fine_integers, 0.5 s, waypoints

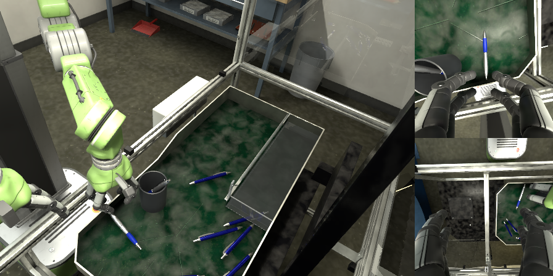R 573 -276 1108, 0 0 -100, 0 100 0, 126, tips 18 -74 147, 18 74 147, -18 74 147, -18 -74 147. L 548 -62 935, 0 0 -100, -28 -96 0, 28, tips 18 22 147, 18 -22 147, -18 -22 147, -18 22 146. Camera 906 -329 1593, -32 63 -71, 83 54 11
57291,-27619,110771,-7,-31393,-22,12610,1843,-7381,14668,1842,7362,14674,-1842,7363,14674,-1842,-7363,14674,54751,-6219,93475,-31099,4429,6,2783,1845,2186,14657,1842,-2197,14664,-1842,-2191,14673,-1842,2155,14638

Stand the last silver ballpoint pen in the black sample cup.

57263,-27630,110780,-3,-31396,-7,12610,1843,-7381,14669,1842,7362,14675,-1842,7362,14674,-1842,-7362,14675,54565,-6801,84831,-31286,3180,1,2775,1845,2229,14651,1842,-2203,14658,-1842,-2148,14603,-1842,2139,14592
